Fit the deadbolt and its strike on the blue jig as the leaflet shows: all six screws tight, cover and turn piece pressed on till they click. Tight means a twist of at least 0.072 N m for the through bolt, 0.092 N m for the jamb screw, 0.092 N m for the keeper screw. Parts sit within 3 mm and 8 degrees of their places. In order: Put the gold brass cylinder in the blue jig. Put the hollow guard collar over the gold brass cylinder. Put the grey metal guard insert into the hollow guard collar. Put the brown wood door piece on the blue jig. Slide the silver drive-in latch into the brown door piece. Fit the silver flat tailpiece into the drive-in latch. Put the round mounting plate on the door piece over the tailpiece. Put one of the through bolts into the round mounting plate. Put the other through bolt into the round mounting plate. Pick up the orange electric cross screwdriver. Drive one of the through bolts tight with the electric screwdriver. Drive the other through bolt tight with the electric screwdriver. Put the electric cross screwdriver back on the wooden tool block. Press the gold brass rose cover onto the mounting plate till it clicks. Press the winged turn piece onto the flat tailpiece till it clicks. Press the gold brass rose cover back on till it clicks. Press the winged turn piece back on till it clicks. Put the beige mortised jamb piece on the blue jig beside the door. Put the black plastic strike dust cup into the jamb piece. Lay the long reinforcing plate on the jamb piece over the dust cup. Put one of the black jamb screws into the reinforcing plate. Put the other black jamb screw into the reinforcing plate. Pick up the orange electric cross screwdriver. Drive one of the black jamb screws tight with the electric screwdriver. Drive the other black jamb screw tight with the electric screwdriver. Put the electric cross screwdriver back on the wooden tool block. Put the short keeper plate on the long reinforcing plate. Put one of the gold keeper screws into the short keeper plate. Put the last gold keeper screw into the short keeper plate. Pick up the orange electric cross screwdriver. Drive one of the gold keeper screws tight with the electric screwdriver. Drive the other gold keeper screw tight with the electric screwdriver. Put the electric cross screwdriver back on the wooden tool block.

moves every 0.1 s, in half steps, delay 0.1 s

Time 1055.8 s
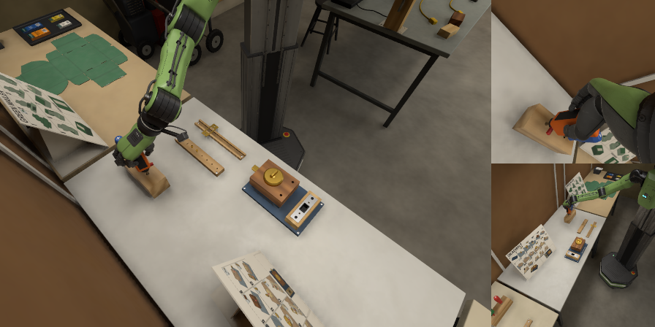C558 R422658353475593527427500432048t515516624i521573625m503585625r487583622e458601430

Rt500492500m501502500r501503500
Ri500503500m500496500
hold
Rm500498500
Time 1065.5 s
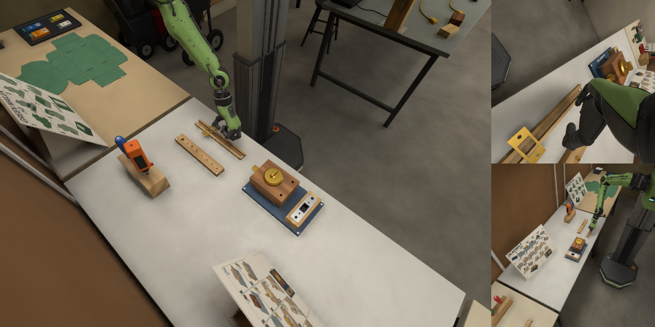C558 R478691404458590491580532448024t516520606i517574607m506544574r490540566e446577442

R484512522507502481500
R485510519507502483500
R486508515506504486500
R485506511504504486500
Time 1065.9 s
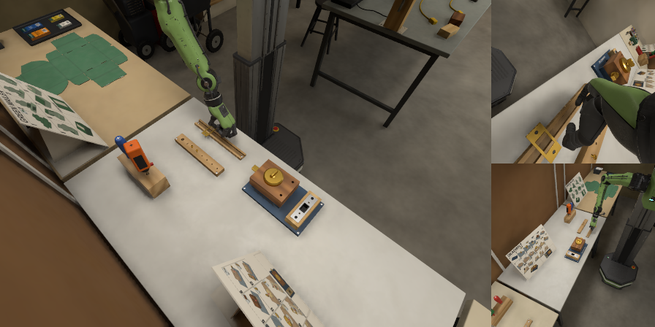C558 R476693408470595496583524449024t516520606i517574607m506544574r490540566e445576444

R485508511504504486500
R485506511504506486500
R487506511504506486500
R487504511504506486500
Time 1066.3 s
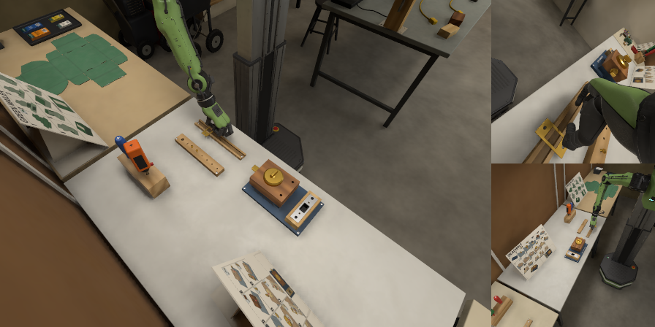C558 R473695410479598500583518447024t516520606i517574607m506544574r490540566e445577446

R487504511505506488500
R487504511503506489500
R486504509502508487500
R486504509502508487500
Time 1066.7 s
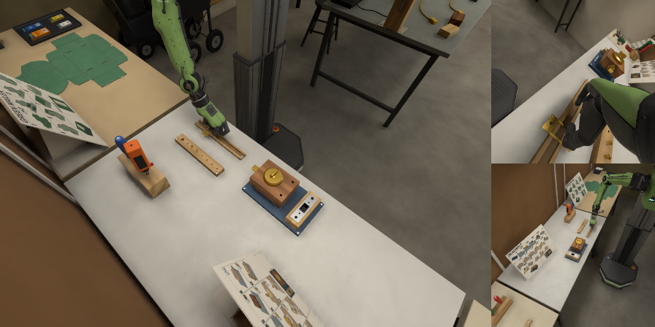C558 R470696413489599503582511443024t516520606i517574607m506544574r490540566e445579449

R486504509503508489500
R487504511503508489500
R487504511503508489500
R488502510502510487500
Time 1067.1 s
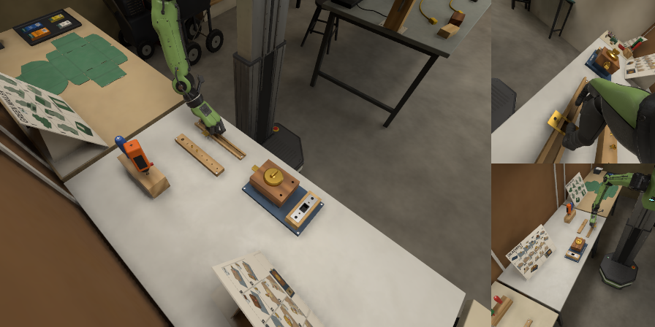C558 R468697415497600505579506439024t516520606i517574607m506544574r490540566e445580450

R488502508502510487500
R488502510503508489500
R492502507501506491500
R494502506502506493500
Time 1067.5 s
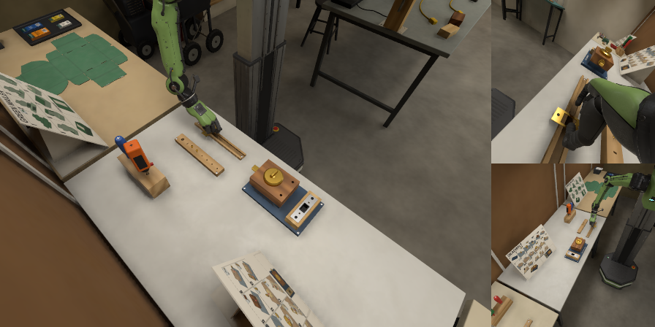C558 R465697417507599507575499434024t516520606i517574607m506544574r490540566e446583453

hold
R499500503
hold
hold
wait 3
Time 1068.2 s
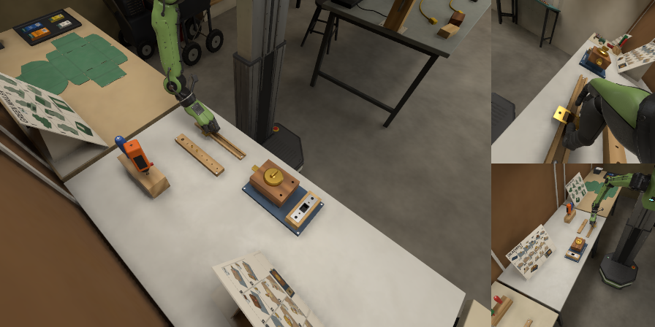C558 R465697418510599508574498432024t516520606i517574607m506544574r490540566e446584454

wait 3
R499500498
R497502499498500501500
R497502499
R497502499
hold
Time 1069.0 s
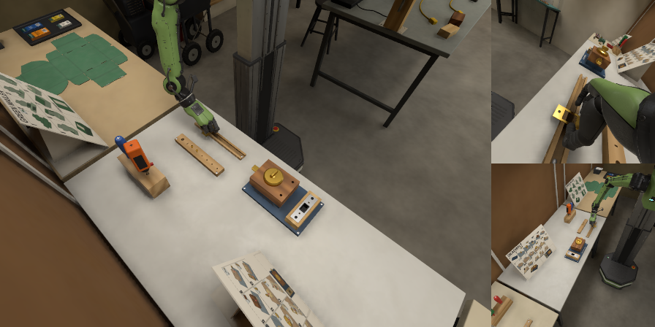C558 R464698417509599507574498432024t516520606i517574607m506544574r490540566e447584454

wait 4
R502500499
hold
R502500499
hold
hold
R500504500
R500514500e500514500
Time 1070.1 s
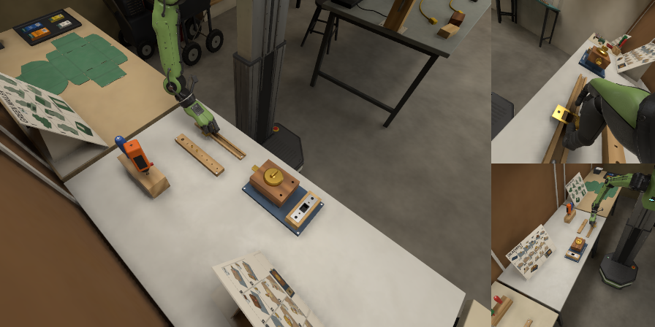C558 R464698417509599507574498432024t516520606i517574607m506544574r490540566e447585454

R500524500e500522500
R500522500
R500512500
hold
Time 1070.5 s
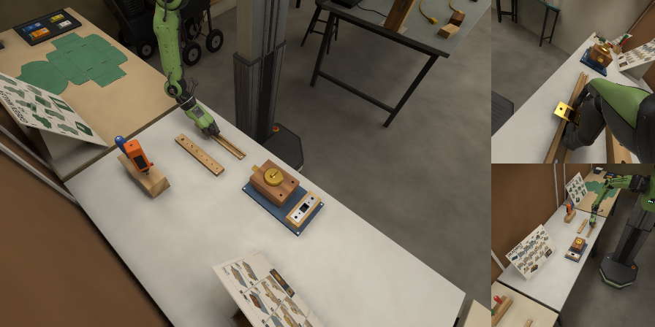C558 R464702417510599507574498432024t516520606i517574607m506544574r490540566e447589454

hold
hold
hold
hold
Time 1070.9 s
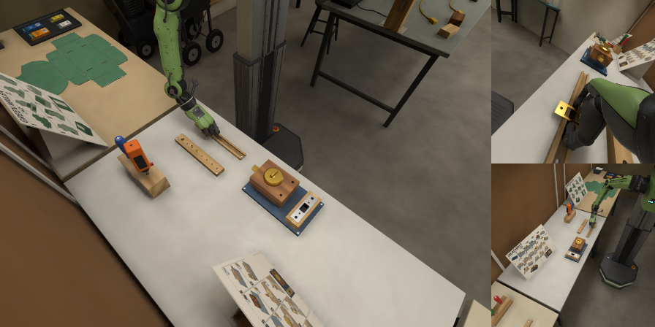C558 R464702417509599507574498432024t516520606i517574607m506544574r490540566e447589454

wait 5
R500502500
hold
hold
hold
Rt501504500i501495500
hold
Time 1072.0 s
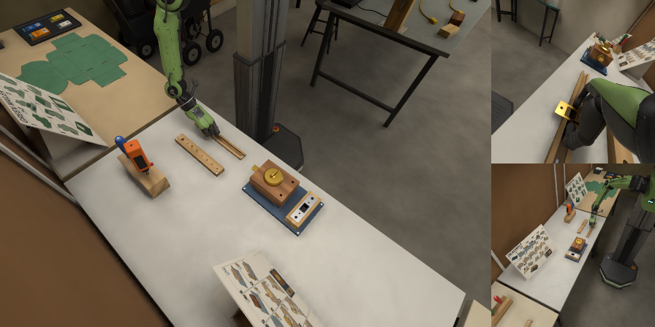C558 R464702417509599506573497432023t516520606i517573607m506544574r490540566e447589454

Ri500495500
Ri500495500
Rt500502500i500495500
Rt500503500i500495500
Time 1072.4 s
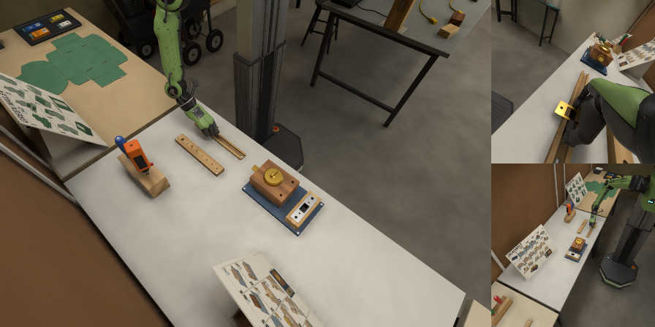C558 R464702417509599506573497432017t517524606i517567607m506543574r490540566e447589454

Rt500504500i500495500
Rt500500499i500499500
R500500500501500502500t500502499i501497499m500500498r500500497
Rt500503499i501497498m500500497
Rt500504499i500495498m500500497r500500497
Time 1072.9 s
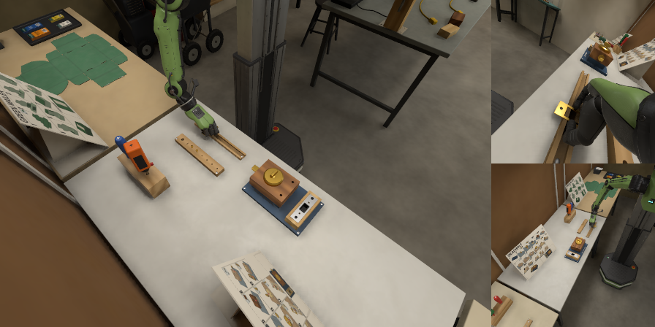C558 R464702417509599507574498432014t517525606i518566608m506543572r490540564e447589454

Ri500495498m500500497r500500497
Rm500500497r500500497
Rm500500497r500500497
hold
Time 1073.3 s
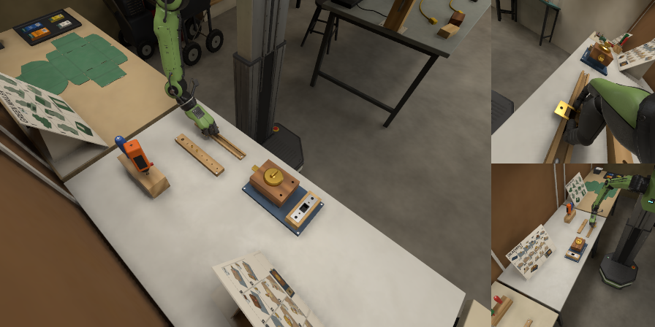C558 R464702417509599507574498432014t517526607i517566608m506543568r490540560e447589454

Rm500500497r500501498
hold
hold
Rm500501499r500501499
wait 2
R503498501
